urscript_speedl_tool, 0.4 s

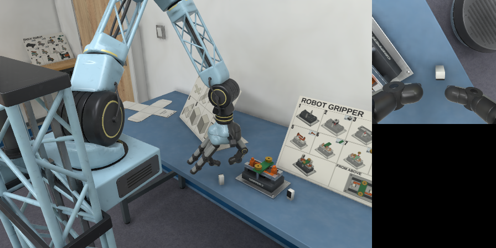R 103 627 921, 0 100 0, -99 0 -15, 29, tips 0 -27 158, 30 121 160, 0 25 160, -30 122 159. Base. Camera 717, -3 44 90, 100 6 0

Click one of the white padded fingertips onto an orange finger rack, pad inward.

speedl(in_tool([-0.003, 0.027, 0.024, 0.01, 0.00, -0.07]), a=5)
rq_move(207)
set_thumb([0.000, 0.000, 0.000])
set_index([0.000, -0.003, 0.003])
set_middle([0.000, 0.000, 0.000])
set_ring([0.000, 0.000, 0.000])
set_base([0.000, 0.000, 0.000])
